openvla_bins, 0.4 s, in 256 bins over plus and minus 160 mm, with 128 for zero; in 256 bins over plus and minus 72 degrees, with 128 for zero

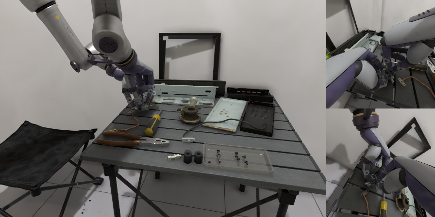R -69 -28 728, 15 91 39, 39 -42 82, 0, tips 17 41 137, 23 55 138, 5 37 97, -11 29 81. L -80 -15 769, 19 95 -23, -95 13 -28, 31, tips 17 -29 136, 24 -73 137, 5 -79 137, -11 -28 70. Camera 320, -1 -91 -40

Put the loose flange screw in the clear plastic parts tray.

128 125 127 128 128 128 0 128 129 128 128 127 128 128 127 125 128 128 125 128 128 128 128 128 128 37 128 128 128 128 129 128 128 128 128 128 128 128
